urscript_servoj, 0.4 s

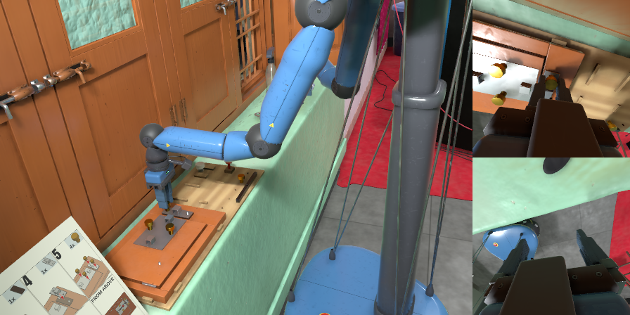R joints 42 9 103 0 -112 -41, 379 -481 133, 0 0 -100, 0 -100 0, 94. L joints 14 18 79 0 -97 -4, 534 330 74, 1 0 -100, 17 -99 0, 24. Torso joints 662. Base. Camera -230 1166 791, 45 -76 -47, -88 -47 -9
servoj([0.7268, 0.1511, 1.7998, 0.0010, -1.9503, -0.7238]) # right
rq_move(0) # right
servoj([0.2494, 0.3149, 1.3874, 0.0031, -1.6968, -0.0784]) # left
rq_move(190) # left
set_torso([0.662])
set_base([0.000, 0.000, 0.0000])

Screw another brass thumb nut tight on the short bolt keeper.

servoj([0.2478, 0.3157, 1.3855, -0.0002, -1.7001, -1.0032]) # left
rq_move(254) # left
set_base([0.000, 0.000, 0.0006])
